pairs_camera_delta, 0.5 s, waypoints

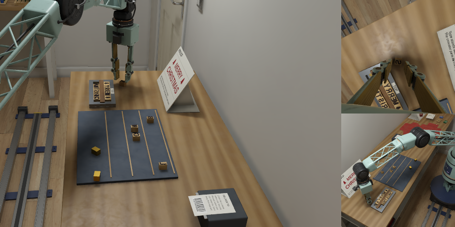R -220 -173 1776, -7 86 51, 93 25 -28, 42. Base. Camera 820, 7 -86 -51

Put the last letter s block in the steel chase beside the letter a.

position x=-1 y=+14 z=+8 rotation rx=+0.0 ry=+0.1 rz=+0.0 grip=-25 | base forward=+0 left=+0 turn_left=+0.0
